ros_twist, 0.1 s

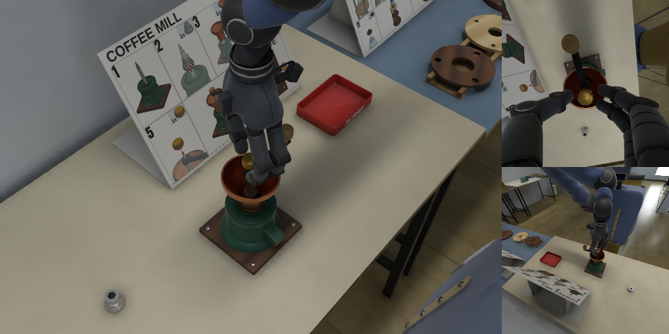R 504 28 213, 0 1 -100, -96 26 0, 40, tips 0 -32 177, 15 31 178, -15 31 178. Camera 103 434 873, 45 -45 -77, -71 -70 0

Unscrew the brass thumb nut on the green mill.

twist: {linear: {x: 0.005, y: 0.007, z: 0.006}, angular: {x: 0.07, y: 0.04, z: -1.87}}
gripper: {position: 0.040}
thumb: {thumb_x: 0.000, thumb_y: 0.000, thumb_z: 0.000}
index: {index_x: 0.000, index_y: 0.000, index_z: 0.000}
middle: {middle_x: 0.000, middle_y: 0.000, middle_z: 0.000}
